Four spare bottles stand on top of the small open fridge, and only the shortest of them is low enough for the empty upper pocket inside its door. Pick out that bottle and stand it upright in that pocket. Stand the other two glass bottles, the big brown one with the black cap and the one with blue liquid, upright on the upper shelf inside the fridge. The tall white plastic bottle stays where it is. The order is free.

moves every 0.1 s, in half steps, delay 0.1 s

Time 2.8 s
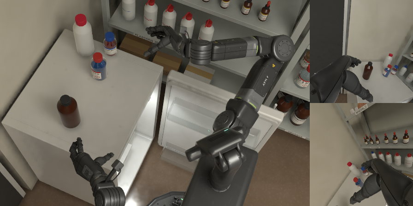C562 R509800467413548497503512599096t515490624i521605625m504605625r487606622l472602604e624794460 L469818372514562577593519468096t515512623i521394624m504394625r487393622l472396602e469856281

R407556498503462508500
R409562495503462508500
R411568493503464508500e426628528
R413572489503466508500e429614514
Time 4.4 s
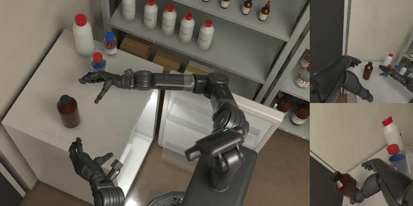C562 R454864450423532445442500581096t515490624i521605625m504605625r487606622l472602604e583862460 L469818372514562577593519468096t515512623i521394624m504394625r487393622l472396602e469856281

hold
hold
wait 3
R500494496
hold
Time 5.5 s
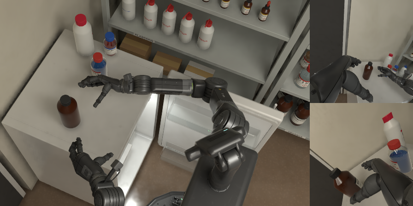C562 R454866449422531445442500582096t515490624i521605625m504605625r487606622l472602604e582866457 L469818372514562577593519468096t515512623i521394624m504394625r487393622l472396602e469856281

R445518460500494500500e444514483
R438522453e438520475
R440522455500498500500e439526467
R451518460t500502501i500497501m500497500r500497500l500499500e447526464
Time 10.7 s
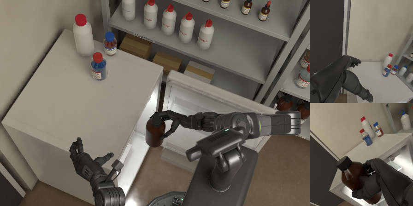C562 R524893422420532450447499585073t516504625i520591625m503591625r487590622l473587609e650856418 L469818372514562577593519468096t515512623i521394624m504394625r487393622l472396602e469856281

R494614500500520498500
R486614503500522498500
R474610506500522498500t503550489
R463606509500520500500
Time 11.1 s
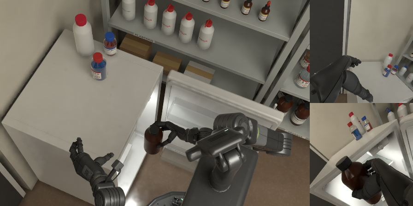C562 R522917423413532462460500592073t516504625i520591625m503591625r487590622l473587609e643870401 L469818371514562577593519468096t515512623i521394624m504394625r487393622l472396602e469856281

R449598510500518500500
R435592513500516498500
R423580514500514498500
R413568515500512498500
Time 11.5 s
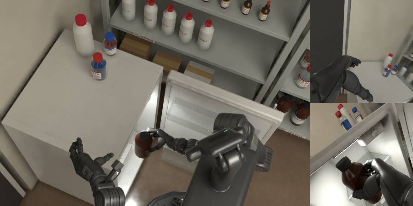C562 R511938426409532473471500596073t514504625i520591625m503592625r487590622l473587609e627885391 L469818371514562577593519468096t515512623i521394624m504394625r487393622l472396602e469856281

R403556516500510500500
R395546519500508498500e379540490
R393534521500506498500e379530498
R391526521500504498500e380520508
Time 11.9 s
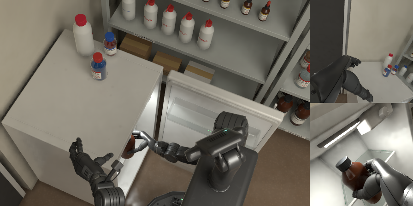C562 R490949429408532478477500597073t514504625i520591625m503592625r487590622l473587609e604895389 L469818371514562577593519468096t515512623i521394624m504394625r487393622l472396602e469856281

R393516521502504500500e385510519
R397510518e392502523
R405504516e400494524
R419500513e410490523
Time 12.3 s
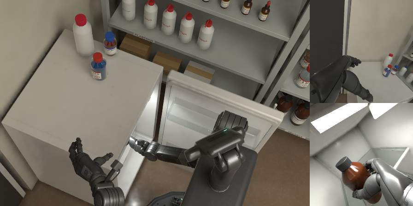C562 R469954433407532480479500598073t514504625i520591625m503592625r487590622l473587609e580897393 L468819371514562577593519468096t515512623i521394624m504394625r487393622l472396602e469856281

R433498514e422486523
R447504510500498498500e430484524
R460510507e438482523
R478514504e451484520
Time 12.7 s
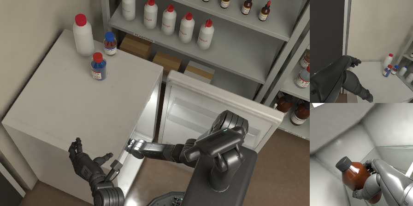C562 R455955436408533479478500598073t514504625i520591625m503592625r487590622l473587609e562894399 L468818371514562577593519468096t515512623i521394624m504394625r487393622l472396602e469856280

R492512501t506550489r501493500e467490515
Re487496507
hold
R504498500
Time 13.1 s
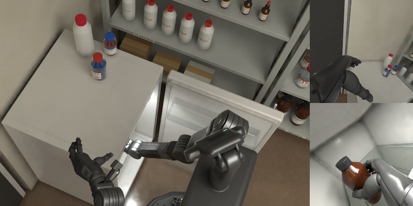C562 R453958436408533479478500598073t515504625i520591625m503592625r487590622l473587609e555891402 L468818371514562577593519468096t515512623i521394624m504394625r487393622l472396602e469856280

hold
R502500500t504540494i500477499m501488499r501494500
Rt501516500i500491500m500495500r500498500
Rt499500500i500501500m500501500r500501500
Rt499499500r500502500l500502500
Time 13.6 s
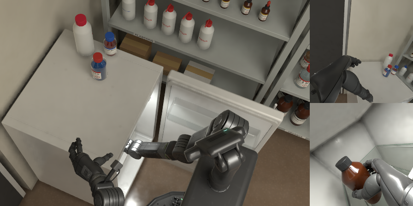C562 R453958436408533479478500598073t515503625i520591625m504592625r487590622l473587609e555891402 L468818371514562577593519468096t515512623i521394624m504394625r487393622l472396602e470856280

Rt500499500i500502500m500502500r500502500l500503500
Rt500499500i500502500m500502500r500503500l501501500
Rt500495500i500505500m500505500r500505500l500505498
Rt500491499i500509500m500509500r500509500l499511495
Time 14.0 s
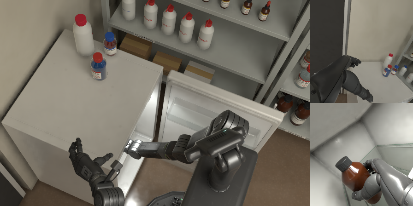C562 R453958436408533479478500598079t515500625i520594625m503594625r487592622l473589609e555891402 L469818371514562577593519468096t515512623i521394624m504394625r487393622l472396602e470856280

Rt500493500i500506500m501506500
Rt500497500l499507497
R504498502t500499500i500501500m500501500r501503500l499506497
R516498505t501497499i501504499m500504500r501504500l499507497
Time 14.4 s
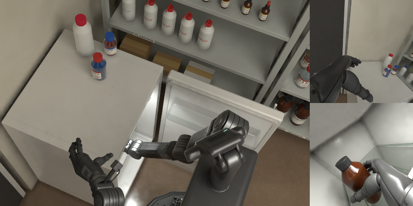C562 R453958436408533479478500598094t514492624i520601625m504601625r487601622l473597606e555891402 L469818371514562577593519468096t515512623i521394624m504394625r487393622l472396602e470856280

R533498507
R553498512
R565496515t500499500r500501500
R565496515
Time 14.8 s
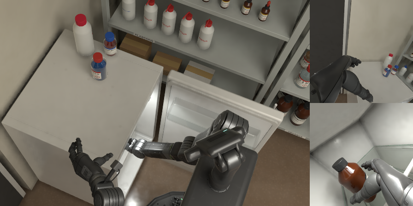C562 R461958438408533479478500598096t515489623i521602625m504605625r488605622l471603603e567895401 L468818371514562577593519468096t515512623i521394624m504394625r487393622l472396602e470856280

R555496512
R533498505
R512498503
hold
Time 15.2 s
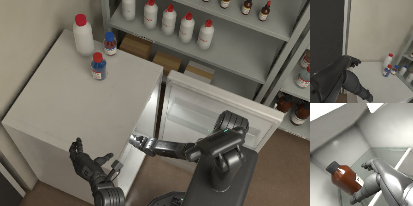C562 R470958440408533479478500598096t515489623i521602625m504605625r488605622l471603603e575896400 L469818371514562577593519468096t515512623i521394624m504394625r487393622l472396602e470856280

hold
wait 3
R502500502
hold
R500500502
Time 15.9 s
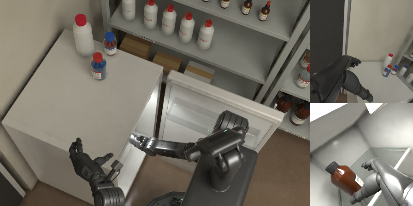C562 R470958440408533479478500598096t515489623i521602625m504605625r488605622l471603603e575896401 L469818371514562577593519468096t515512623i521394624m504394625r487393622l472396602e470856280

hold
hold
hold
R523492488t500505501i500497500m500495500r500495500l501498501
R548484476500500498500t500510501i500492500m500490500r500490500l501494503
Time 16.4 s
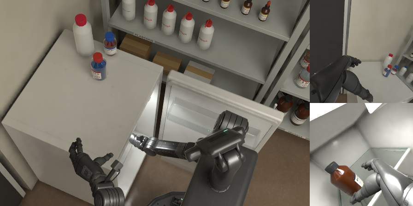C562 R470958440408533479478500598096t515489623i521602625m504605625r488605622l471603603e575896401 L469818371514562577593519468096t515512623i521394624m504394625r487393622l472396602e470856280

R577474464t500512501i500491500m500488500r500489500l501493504
R589462461502500496500t500512500m500488500r500489500
R597452464502500496500t500509500i500493499m500495500r500490500l500493503
R596442472502500496500t500504500i500498500m500495500r500495500l500495502
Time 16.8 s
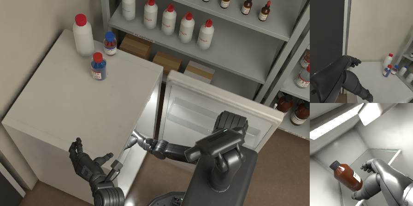C562 R484953434409535480478500598076t515501625i521592626m504593625r488594622l472597606e592897392 L469818371514562577593519468096t515512623i521394624m504394625r487393622l472396602e470856280

R593432480502500496500t500503500i500497500m500496500r500497500l500495502
R587424487502500496500t500503500i500501500m500499500
R580418495500500496500t500513500i500494500m500498500l500499500
R575412504500500496500t500501500i500498500
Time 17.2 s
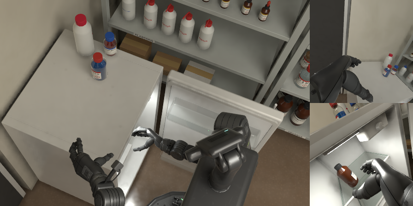C562 R503940429410539481479500598066t515507625i521589626m504587625r488588622l473589609e614890383 L469818371514562577593519468096t515512623i521394624m504394625r487393622l472396602e470856280

R569406512t500507500i500496500m500496500
R562404519502498498500t500494500i500501500m500499500
R556402525502498496500
R549402530502500496500
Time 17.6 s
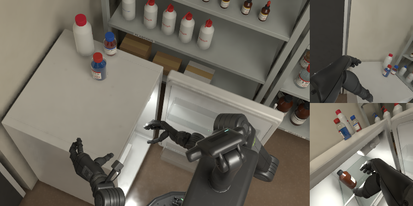C562 R518922431411542481479500598057t515513625i521585626m504585625r488587622l473589609e632880382 L469818371514562577593519468096t515512623i521394624m504394625r487393622l472396602e470856280

R537402539502502496500m500501500
R526400550502504496500e537470537
R513404561502508496500e518486545
R500410570500512496500e496506548
